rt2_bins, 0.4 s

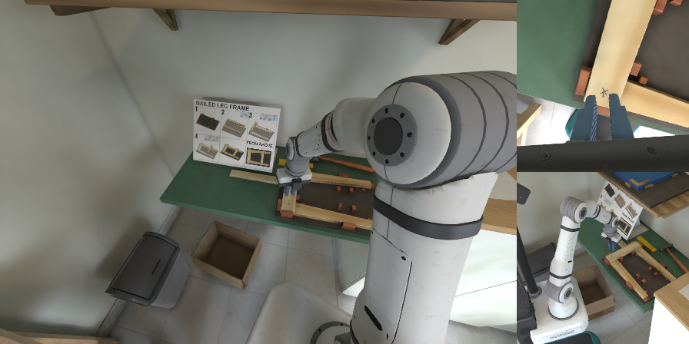R 429 294 931, 3 3 -100, 62 -78 0, 14. Base. Head 29 47. Camera -7 189 1508, 60 33 -73, 49 -87 0

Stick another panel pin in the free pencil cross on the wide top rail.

0 128 128 132 128 128 128 223 128 128 128 128 128
